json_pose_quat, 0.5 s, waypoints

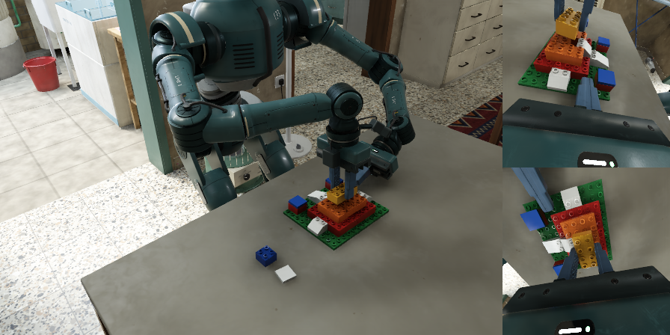R 516 -103 81, 9 0 -100, 99 -5 9, 30. L 471 -12 21, -1 -91 -41, -100 1 -1, 0. Base. Camera 952 -687 626, -66 50 -56, 63 78 -4
{"right": {"position": [0.516, -0.103, 0.081], "rotation": [0.032, 0.723, 0.689, 0.032], "gripper": 0.030}, "left": {"position": [0.471, -0.012, 0.021], "rotation": [0.385, 0.588, -0.598, 0.384], "gripper": 0.000}, "base": [0.000, 0.000, 0.000]}

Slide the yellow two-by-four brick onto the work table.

{"right": {"position": [0.526, -0.209, 0.081], "rotation": [0.024, 0.886, 0.463, 0.021], "gripper": 0.001}, "left": {"position": [0.470, -0.009, 0.012], "rotation": [0.380, 0.592, -0.601, 0.378]}}
